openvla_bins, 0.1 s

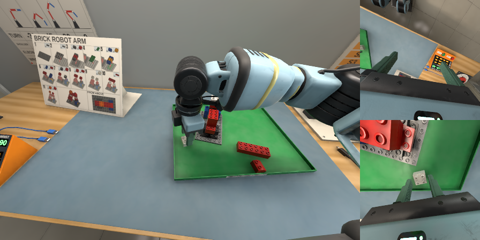R 24 55 407, 0 70 71, 27 69 -67, 41. L -364 -7 76, 0 70 71, -100 7 -6, 110. Base. Head -5 45. Camera 368, 0 -70 -71

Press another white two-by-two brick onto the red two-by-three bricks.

128 130 131 128 128 128 96 128 128 128 128 128 128 255 128 128 128 128 128
